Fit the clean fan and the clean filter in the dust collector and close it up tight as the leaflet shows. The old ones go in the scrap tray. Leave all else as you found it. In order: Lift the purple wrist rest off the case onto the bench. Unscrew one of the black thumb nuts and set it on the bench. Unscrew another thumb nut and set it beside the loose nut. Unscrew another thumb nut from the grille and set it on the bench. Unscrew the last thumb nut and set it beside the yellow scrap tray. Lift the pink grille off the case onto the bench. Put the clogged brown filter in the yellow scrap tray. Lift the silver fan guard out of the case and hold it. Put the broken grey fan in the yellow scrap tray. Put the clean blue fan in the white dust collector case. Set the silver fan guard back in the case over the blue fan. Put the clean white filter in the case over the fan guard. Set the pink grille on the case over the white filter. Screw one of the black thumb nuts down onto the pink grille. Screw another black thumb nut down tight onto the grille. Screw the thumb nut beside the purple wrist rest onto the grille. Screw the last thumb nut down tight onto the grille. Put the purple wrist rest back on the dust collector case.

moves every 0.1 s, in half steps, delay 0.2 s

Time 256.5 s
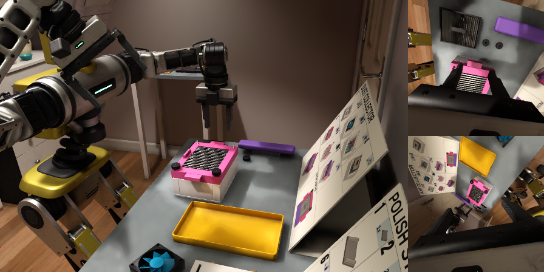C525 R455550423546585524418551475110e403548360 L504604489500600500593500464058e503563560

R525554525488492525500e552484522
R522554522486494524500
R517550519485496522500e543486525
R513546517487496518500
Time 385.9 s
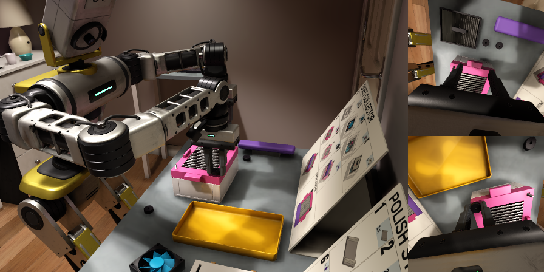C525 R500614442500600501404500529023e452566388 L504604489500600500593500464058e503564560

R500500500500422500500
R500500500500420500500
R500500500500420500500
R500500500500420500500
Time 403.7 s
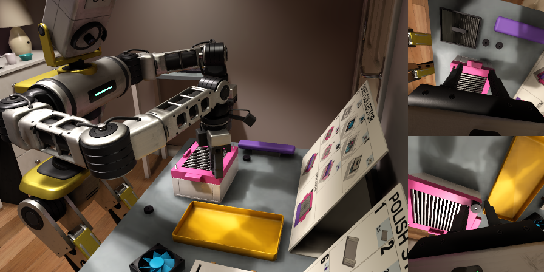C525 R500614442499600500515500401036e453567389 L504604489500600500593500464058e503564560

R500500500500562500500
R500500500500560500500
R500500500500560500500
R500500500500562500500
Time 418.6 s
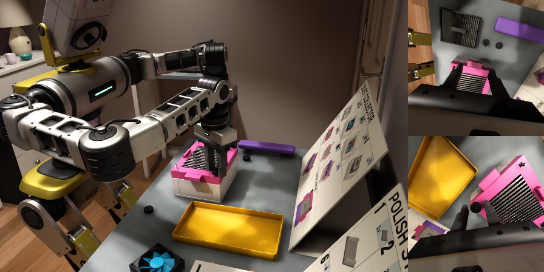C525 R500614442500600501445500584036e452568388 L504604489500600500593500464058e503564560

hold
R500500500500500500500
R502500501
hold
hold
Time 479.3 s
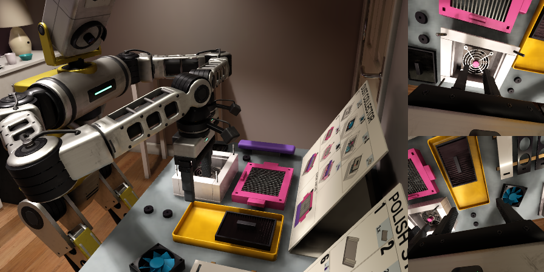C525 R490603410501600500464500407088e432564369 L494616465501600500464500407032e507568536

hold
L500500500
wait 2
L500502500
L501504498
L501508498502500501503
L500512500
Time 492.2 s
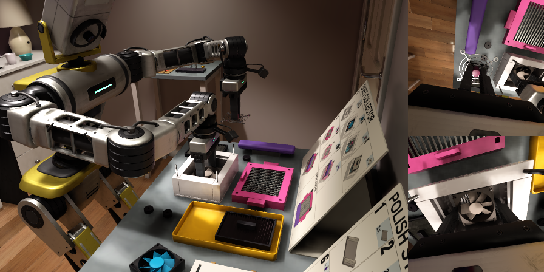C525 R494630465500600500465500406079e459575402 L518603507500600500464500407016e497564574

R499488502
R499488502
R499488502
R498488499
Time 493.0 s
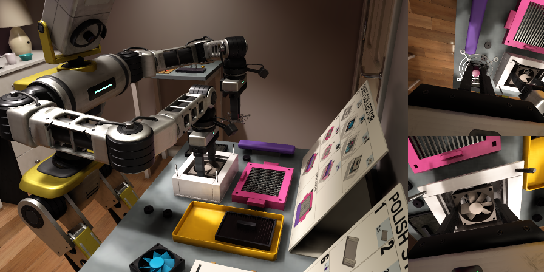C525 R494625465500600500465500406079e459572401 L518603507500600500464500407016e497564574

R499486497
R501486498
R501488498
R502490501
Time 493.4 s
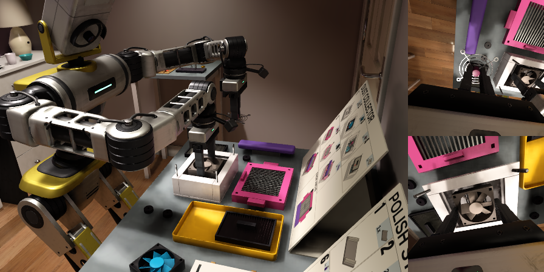C525 R494622465500600500465500406079e459571401 L518603507500600500464500407016e497564574

R502490501
hold
hold
hold
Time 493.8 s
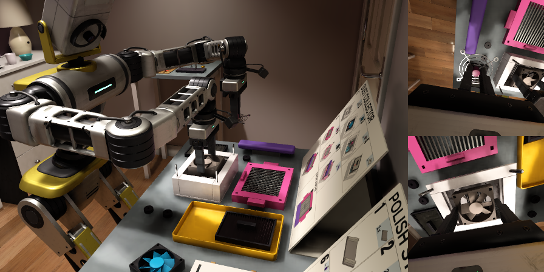C525 R494620465500600500465500406079e460570402 L518603507500600500464500407016e497564574

R498488499
R498474499
R498460499
R498452499499502502500
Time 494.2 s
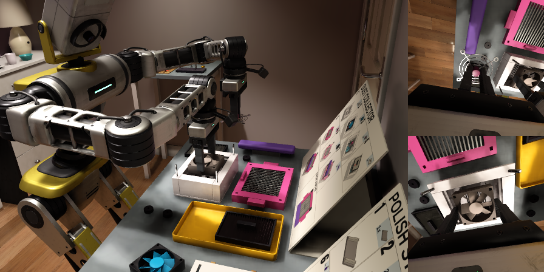C525 R494619465500600500465500406079e460569401 L518603507500600500464500407016e497564574

R499440497
R499434490500500500500
R498448471
R497472448e479474460
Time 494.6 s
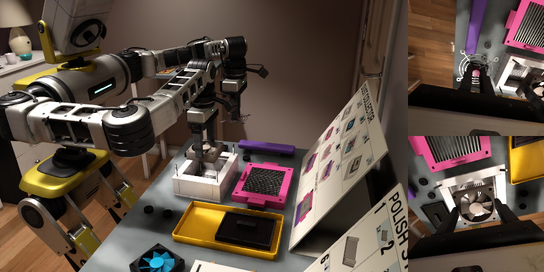C525 R494607464500600500464500407079e460564402 L518603507500600500464500407016e497564574

R495490435e470474448
R494498430500498500500
R493502427
R496502426499498502500
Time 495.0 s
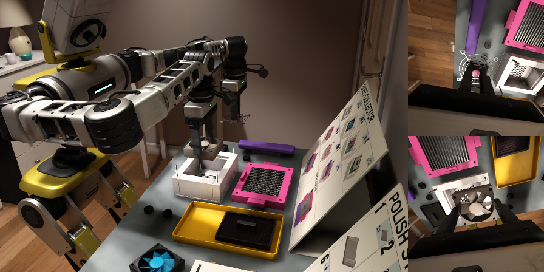C525 R493601453500600500465500406079e455558394 L518604507500600500464500407016e497564574

R494502425
R492500424500498500500
R493498423
R495500424
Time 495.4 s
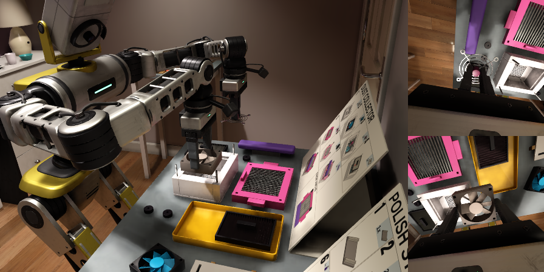C525 R491602437499600500466500406079e448559383 L518603507500600500464500407016e497564574

R497508429
R496518438500498500500
R498540460
R501560482
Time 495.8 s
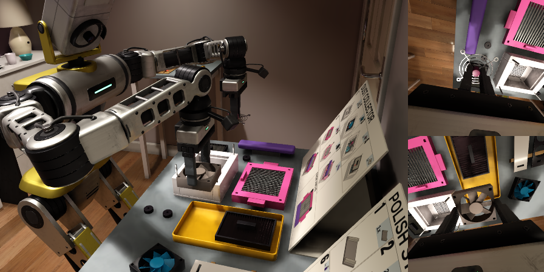C525 R490603420500600500467500406079e438560374 L518603507500600500464500407016e497564574

R502572497
R502574501
R500568500e497522498
R499556497
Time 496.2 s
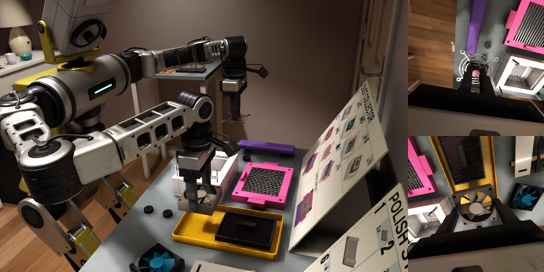C525 R490616417500600500467500405079e435566371 L518603507500600500464500407016e497564574

R499540497
R500528500
R499516502
hold
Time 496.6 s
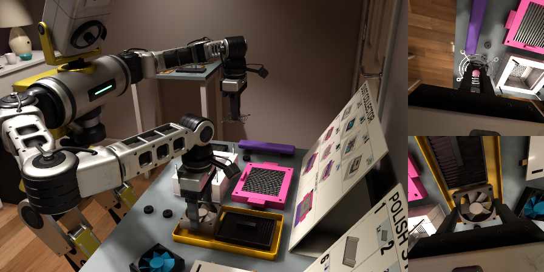C525 R490627416500600500467500406079e434571371 L518603507500600500464500407016e497565574

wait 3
R502502501
R502504501
R500506500
R498506499
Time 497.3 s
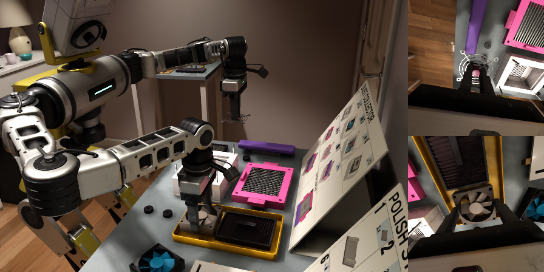C525 R490629417500600500467500406079e434572371 L518603507500600500464500407016e497565574

R498508499
R499508502
R500508500
R500508500
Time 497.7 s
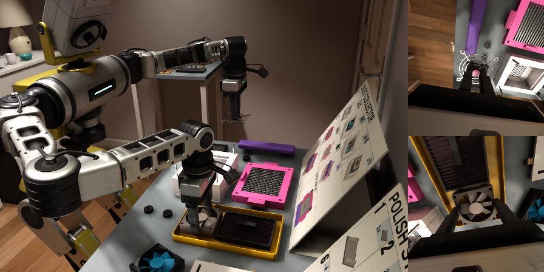C525 R490631417500600500467500405079e434573371 L518603507500600500464500407016e497565574

R500500500
hold
hold
hold
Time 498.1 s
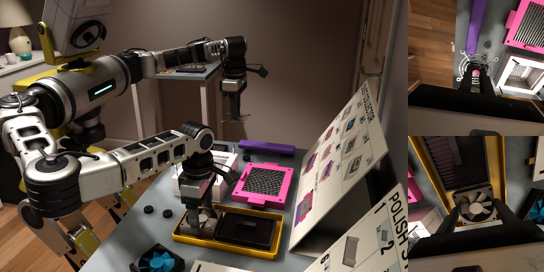C525 R490631417500600500467500406079e434573371 L518603507500600500464500407016e497564574

hold
hold
R500500500500500500514
R500500500500500500509
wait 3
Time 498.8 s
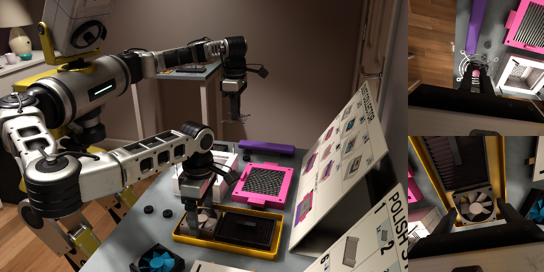C525 R490631417500600500467500406088e434573371 L518603507500600500464500407016e497565574

hold
R500490500
R500478500
R500464500
R499456497
R492456486500504500500
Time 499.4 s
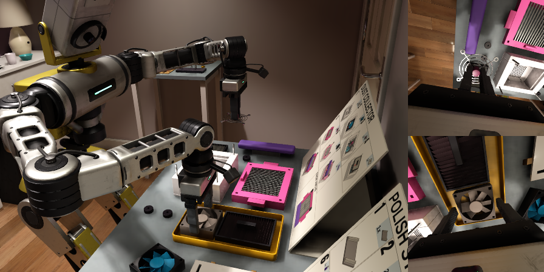C525 R490629417500600500467500405088e434572371 L518603507500600500464500407016e497565574

R484462472500510500504
R469480457499516502500
R460494445500520500500
R455500438500522500500
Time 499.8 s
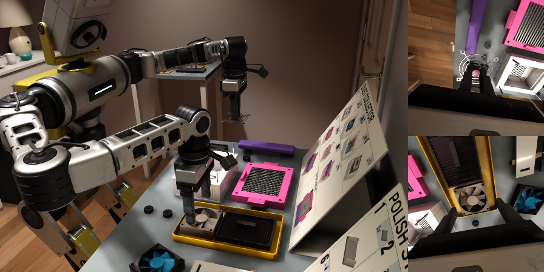C525 R489621415500600500465500406088e431568369 L518603507500600500464500407016e497565574

R454500435500522500500
R458500437500522500500
R459500438499522502503
R459502438499522502500
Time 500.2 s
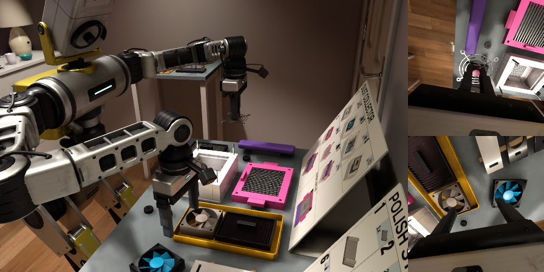C525 R479619401500600500450500414092e418568362 L518603507500600500464500407016e497565574

R460506441500520500500
R472518456500514500500
R485528478
R493530492
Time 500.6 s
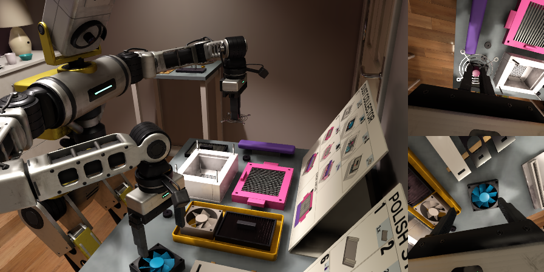C525 R471619389500600500437500422095e404568358 L518603507500600500464500407016e497565574

R496526500
R499514502
hold
R500500500
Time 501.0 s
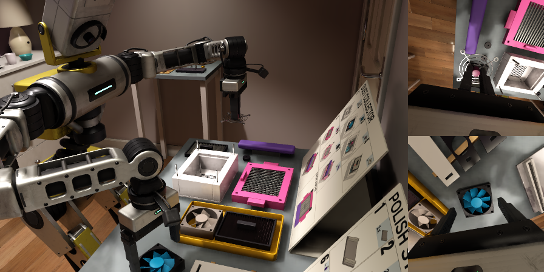C525 R468625384500600500434500425095e400570358 L518603507500600500464500407016e497565574

hold
R500502500500502500503
R498502499
R498504499500500500497
R498508499
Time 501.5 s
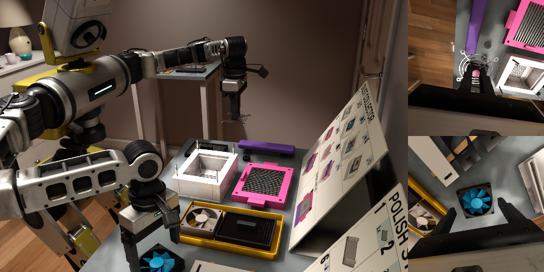C525 R467626385500600500434500425095e400570358 L518603507500600500464500407016e497564574

R497512501500500500494
R498512499
R498512499
R500512500
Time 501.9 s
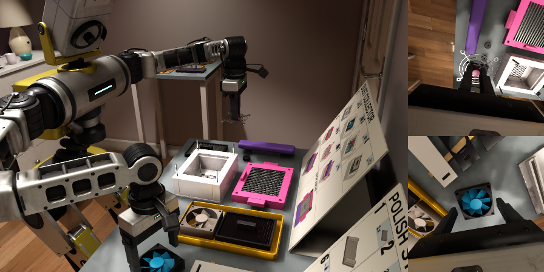C525 R467628384500600500434500425089e400570358 L518603507500600500464500407016e497565574

R500512500
R500512500
R499510502
R499508502
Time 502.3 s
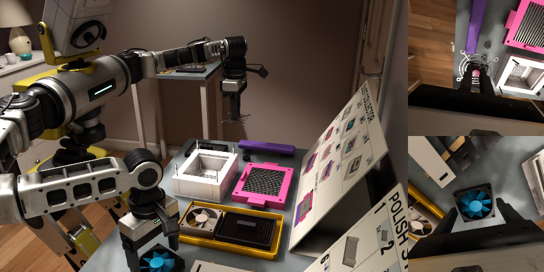C525 R467630384500600500434500425089e400571358 L518603507500600500464500407016e497565574

hold
R500502500
hold
hold
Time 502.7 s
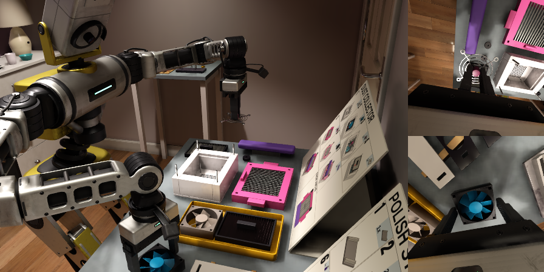C525 R467632385500600500434500425089e400572358 L518603507500600500464500407016e497565574

R500500500500500500493
hold
R500500500500500500493
hold
R500500500500500500493
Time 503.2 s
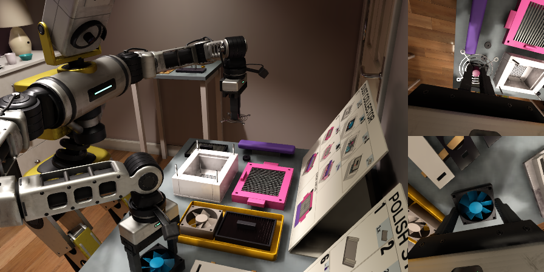C525 R467632385500600500434500425082e400572358 L518603507500600500464500407016e497565574

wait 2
R501488498500500500504
R501474498e498484499
R499460497
R498450499
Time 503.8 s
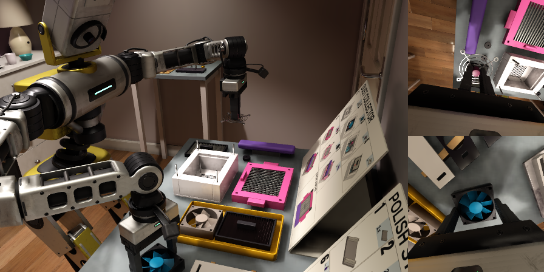C525 R467632385500600500434500425079e400571358 L518603507500600500464500407016e497565574

R500438500
R503426499
R503422499
R502424504
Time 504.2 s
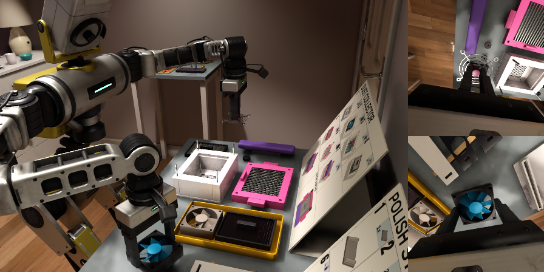C525 R467623384500600500434500425079e399567358 L518604507500600500464500407016e497564574

R506438517500498500500
R512456535500496500500
R519476555499492502500
R524490571500490500500e554486515
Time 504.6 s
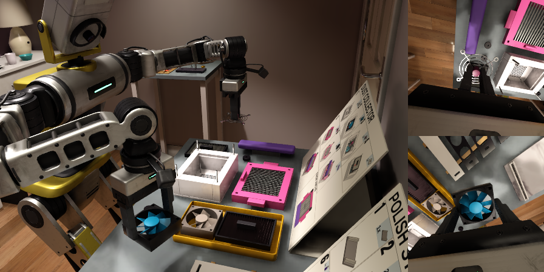C525 R468605386500600500434500425079e402563358 L518603507500600500464500407016e497564574

R526498575500490500500
R526496575500492500500
R524498576502492501500
R521502576503490499500
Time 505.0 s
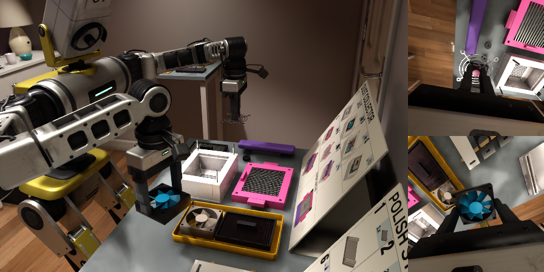C525 R472602399500600499439499421079e413561361 L518604507500600500464500407016e497566574

R522502575501490498500
R523500573500490500500
R525500574500490500500
R524500576500490500500
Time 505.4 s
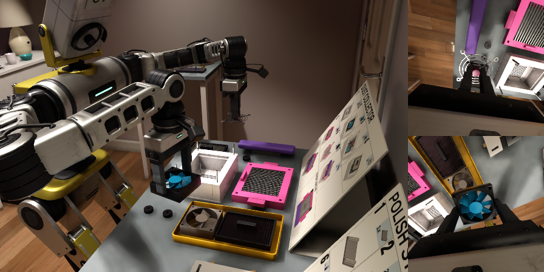C525 R478602416500600500445500417079e427560367 L518603507500600500464500407016e497565574

R522498575501490498500
R523498573501490498500
R523496573500490500500
R521498576500490500500
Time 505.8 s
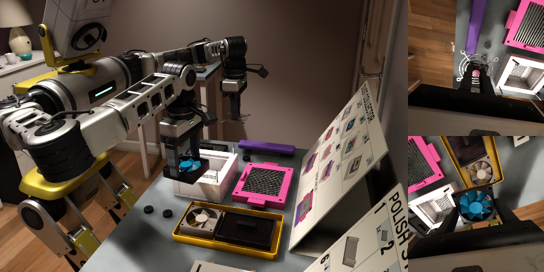C525 R483602432500600500451499413079e440559376 L518603507500600500464500407016e497565574

R522500575501492498500
R521502572501492498500
R525500569500490500500
R527502566500490500500
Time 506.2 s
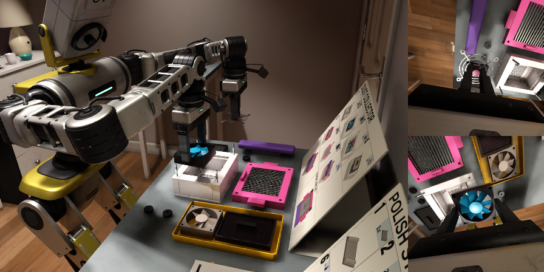C525 R488601449500600500458500409079e451558388 L518603507500600500464500407016e497565574

R519520552500494500500
R510542535501496498500
R505554516
R502554504
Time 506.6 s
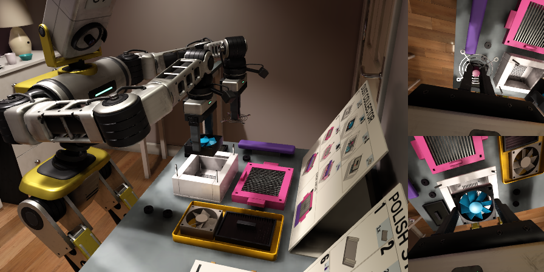C525 R493603462499600499463499407079e459558400 L518603507500600500464500407016e497565574

R500544500
R498530499
R498514499
hold
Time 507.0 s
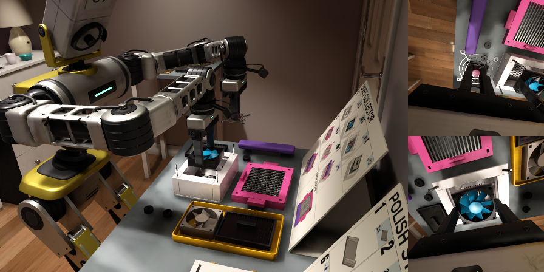C525 R494614465500600500464500407079e460564401 L518603507500600500464500407016e497565574

hold
R500500500
hold
R502504501
R501506503
R500508504
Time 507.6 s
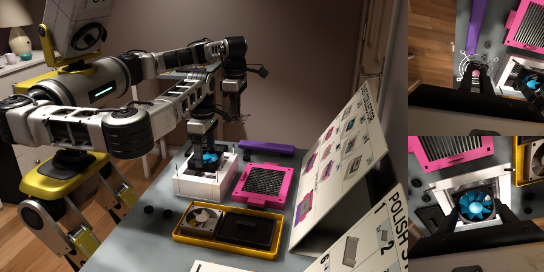C525 R493616464500600500464500407079e459565401 L518603507500600500464500407016e497565574

R498508503
R499510502
R499510502
R499510502
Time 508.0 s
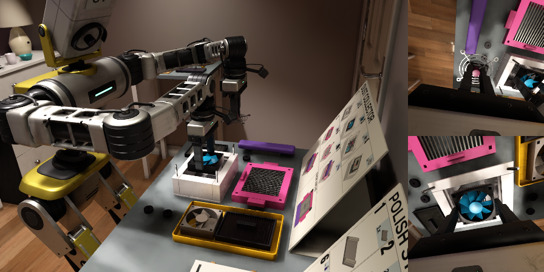C525 R493618465500600500464500407079e460565401 L518603507500600500464500407016e497565574

R499510502
R500508500
hold
hold
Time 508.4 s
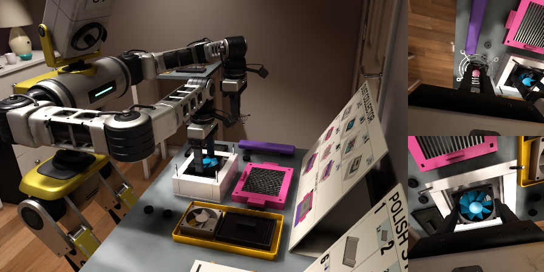C525 R493620466500600500464500407079e460567402 L518603507500600500464500407016e497565574

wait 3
R503500499
R503502499
R500506500
R498506499
